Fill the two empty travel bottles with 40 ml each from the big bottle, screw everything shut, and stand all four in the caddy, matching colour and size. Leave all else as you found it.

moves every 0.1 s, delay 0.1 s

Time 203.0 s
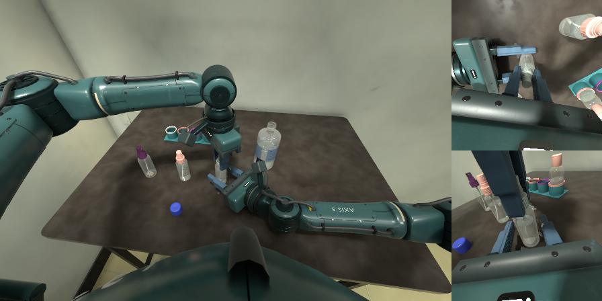C545 R494603335432521570572501570052e605578283 L498593333500600499451501587023e424541319 E505545

hold
hold
hold
hold
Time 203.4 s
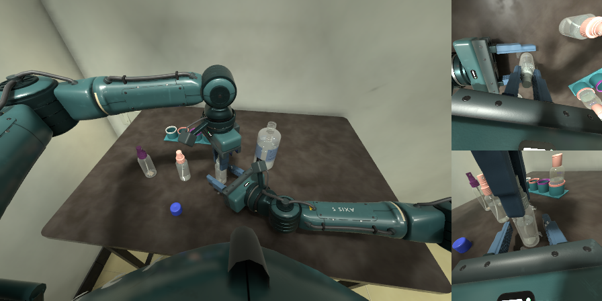C545 R494603335431521570571501570057e605578283 L498593333500600499451501587023e424541319 E505545

hold
hold
L499494501
L498488502e497489499
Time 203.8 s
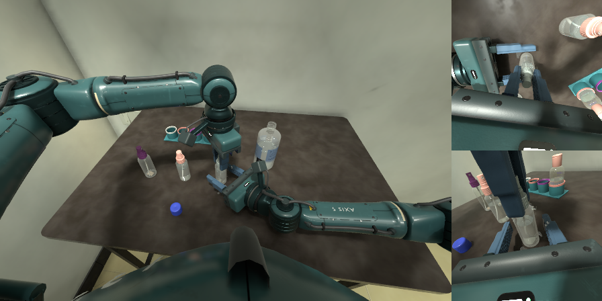C545 R494603335431521570571501570057e605578283 L498593333500600499451501587023e424541319 E505545

L497484504e497488499
L495483505500499500500
L493483508500494500500
L490484512500487500500
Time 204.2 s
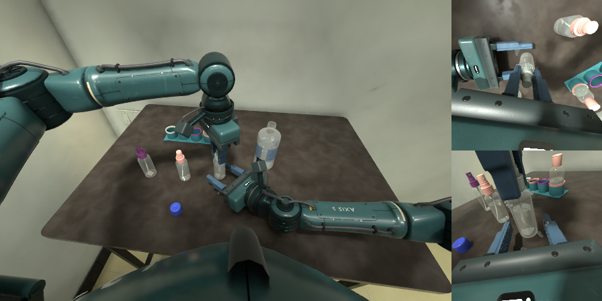C545 R494603335431521570572501570057e605578283 L497587334500600499451501587023e423537318 E505545

L488484515500482500500
L485484517500479500500
L482485519500476500500
L480487521500474500500
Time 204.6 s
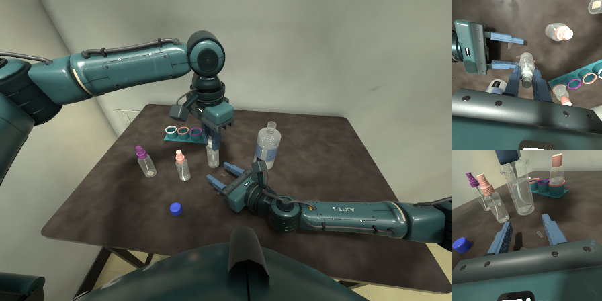C545 R494602335431521570572501570057e605578283 L492580340500600499432501573023e420534317 E505545

L478490522500473500500
L476492523500473500500e489494495
L475493525500472501500e492493496
L476494526500471501500e494496497
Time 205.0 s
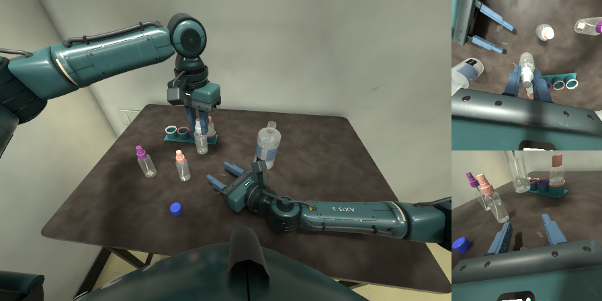C545 R494603335431521570572501570057e605578283 L482576349501600498409502542023e416532315 E505545

L477497527501471500500e494498497
L476499527501472500500
L476499527500472500500
L477500527500472500500
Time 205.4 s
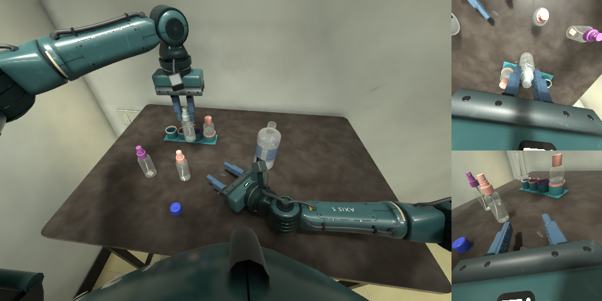C545 R494603335431521570572501570057e605578283 L471574360501600499400501501023e413531314 E505545

L478503525500473500500
L478505524500474501500
L479507523500476501500
L480508522501477500500
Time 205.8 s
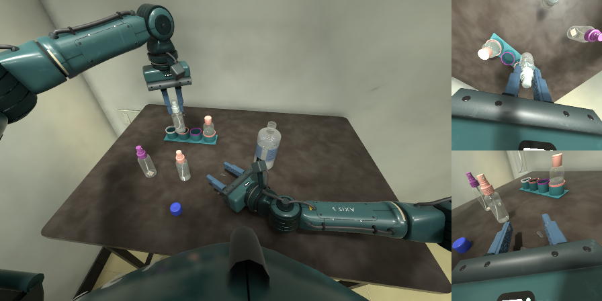C545 R494603335431521570572501570057e605578283 L462575371502600499407501462023e414532315 E505545

L482509519501479500500
L485510516501480500500e504501503
L488511514500482500500e504500501
L489509512500484500500e504501501
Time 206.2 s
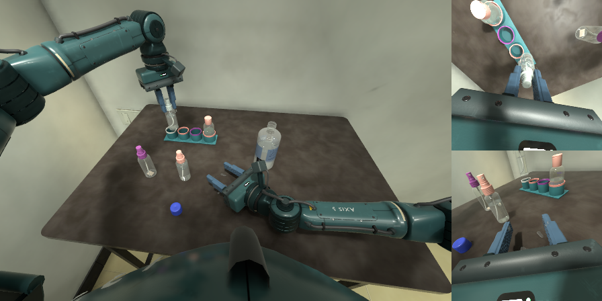C545 R494603335431521570572501570057e605578283 L454579378502600500424501435023e415533315 E505545

L490508509500487500500e503504502
L492508506500489501500
L495505503500493500500
L499502501
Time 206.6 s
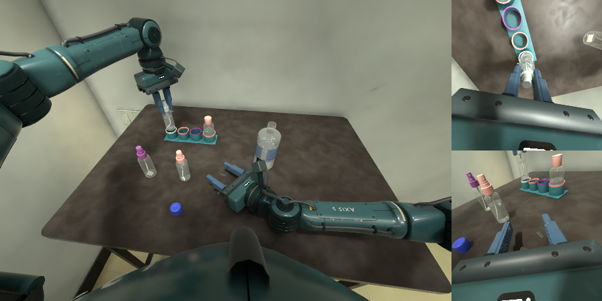C545 R494603335431521570572501570057e605578283 L450583382501600500439501421023e417535316 E505545

hold
hold
hold
hold
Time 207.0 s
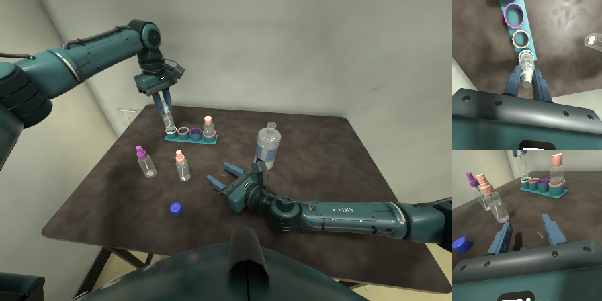C545 R494603335431521570572501570057e605578283 L450584382502600500440501420023e417535316 E505545

hold
hold
hold
hold
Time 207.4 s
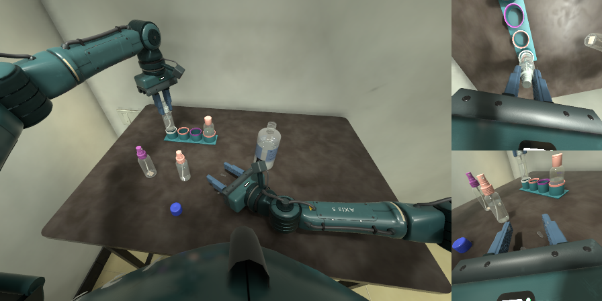C545 R494603335431521570572501570057e605578283 L450584382502600500440501420023e417535316 E505545

hold
hold
hold
hold
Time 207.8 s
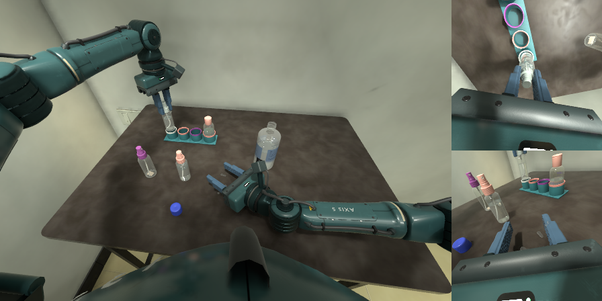C545 R494603335431521570572501570057e605578283 L450584382502600500440501420023e417535316 E505545

hold
hold
hold
L501500500
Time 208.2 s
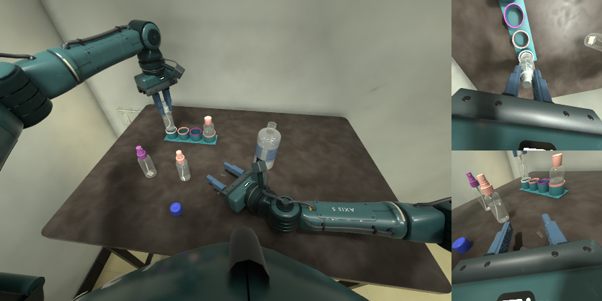C545 R494603335431521570572501570057e605578283 L450584382502600500440501420023e417535316 E505545

hold
L501501500
L500502500
L501504500
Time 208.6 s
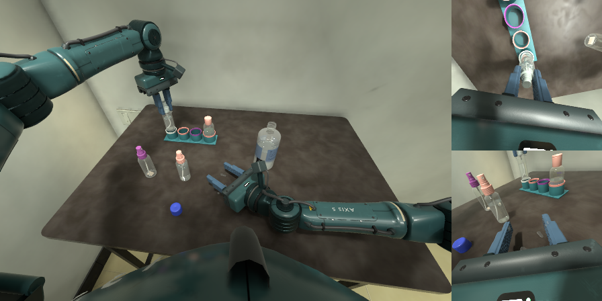C545 R494603335431521570572501570057e605578283 L450584382502600500440501420023e417535316 E505545

L501505500
L501504500
L500503500
hold
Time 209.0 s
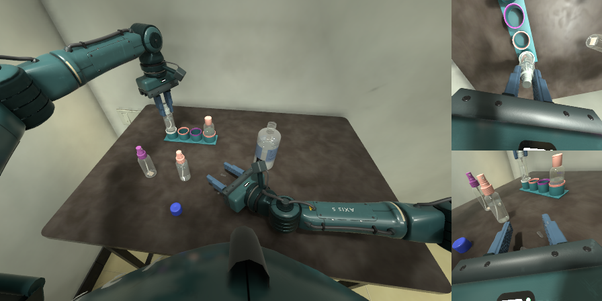C545 R494603335431521570572501570057e605578283 L450585382502600500440501420023e417536316 E505545

hold
hold
L500500500
L500501500
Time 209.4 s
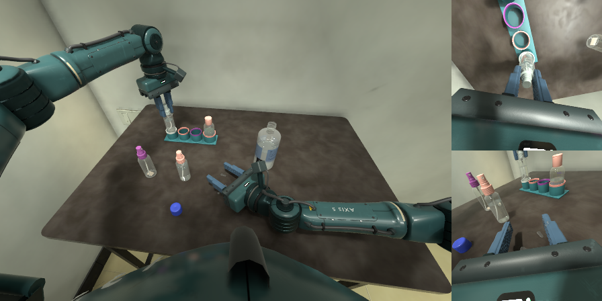C545 R494603335431521570572501570057e605578283 L450586382502600500440501420023e417536316 E505545

L500503500
L500505500
L500506500
L500507500
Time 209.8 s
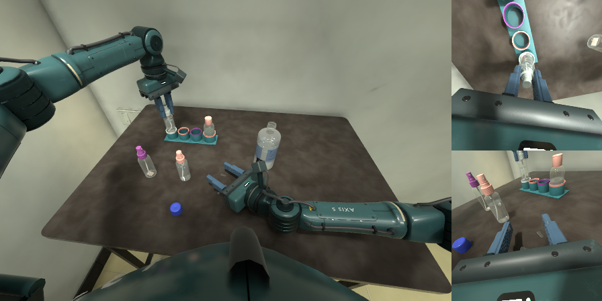C545 R494603335431521570572501570057e605578283 L450587382502600500440501420023e417537316 E505545

L500507501
L499508501
L499508501
L499506500
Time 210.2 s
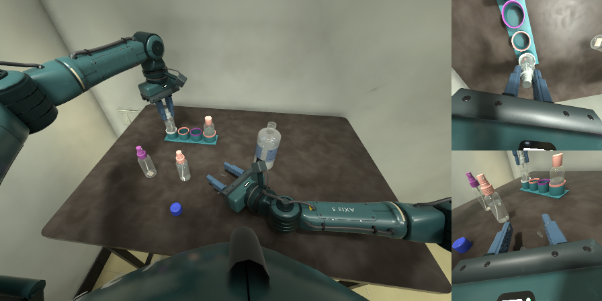C545 R494603335431521570572501570057e605578283 L450590383502600500440501420023e417538316 E505545

L500504500
hold
hold
hold
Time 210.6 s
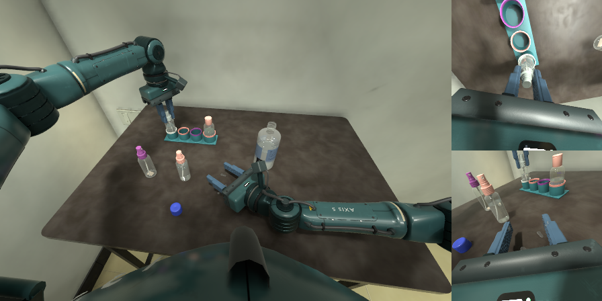C545 R494603335431521570572501570057e605578283 L450592383502600500440501420023e417539316 E505545

hold
hold
hold
hold
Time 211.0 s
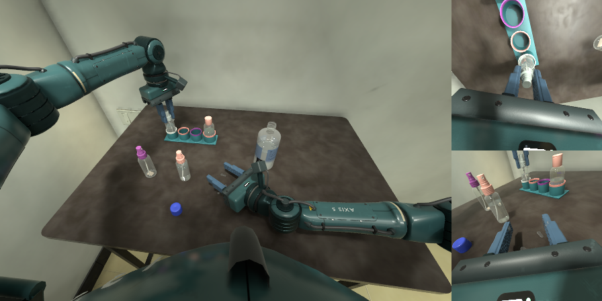C545 R494603335431521570572501570057e605578283 L450592383502600500440501420023e417539316 E505545

hold
hold
hold
hold
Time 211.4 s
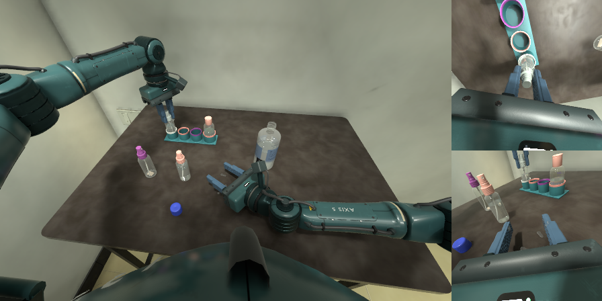C545 R494603335431521570572501570057e605578283 L450592383502600500440501420023e417539316 E505545

hold
L500501500500500500516
hold
hold
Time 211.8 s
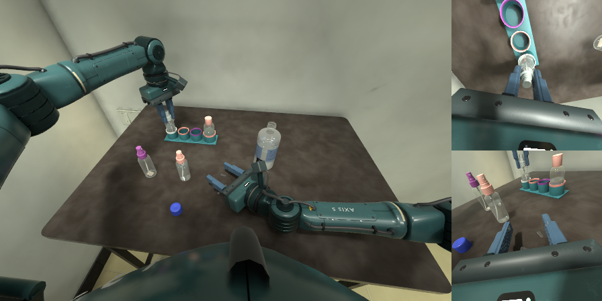C545 R494603335431521570572501570057e605578283 L450592383502600500440501420025e417539316 E505545

hold
hold
hold
hold
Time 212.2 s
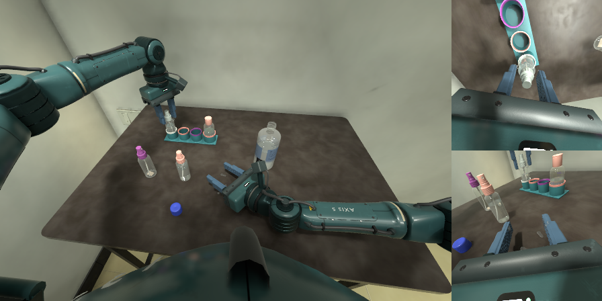C545 R494603335431521570572501570057e605578283 L450592383502600500440501420039e417540316 E505545

hold
L500493499
L501487498
L502482497
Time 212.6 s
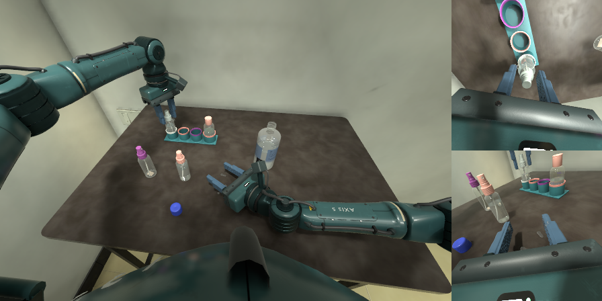C545 R494603335431521570572501570057e605578283 L450592382502600500440501420039e417539316 E505545

L502481496
L503479491
L506477486
L508477481e490488495
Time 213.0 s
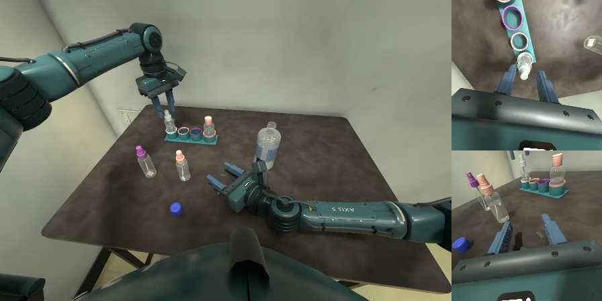C545 R494603335431521570571501570057e605578283 L451584380502600500440501420039e415536315 E505545

L509480478500501500500e488487493
L511485473500502500500
L512490469500503500500
L514494466499504500500
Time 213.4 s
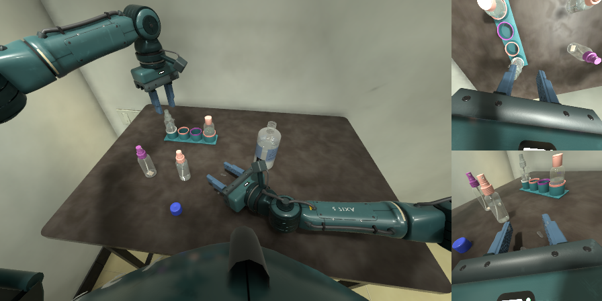C545 R494602335431521570571501570057e605578283 L455575371501600501439502421039e410531313 E505545

L514497465499504500500
L515499466500504500500
L514501468500504500500
L513504469499504500500
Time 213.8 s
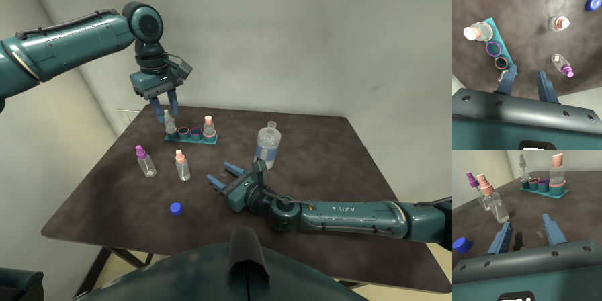C545 R494602335431521570571501570057e605578283 L460573357501600501435502424039e405531310 E505545

L511506470499504500500
L511508472499504500500e495501497
L511509475499504500500e497499498
L509510478499503500500
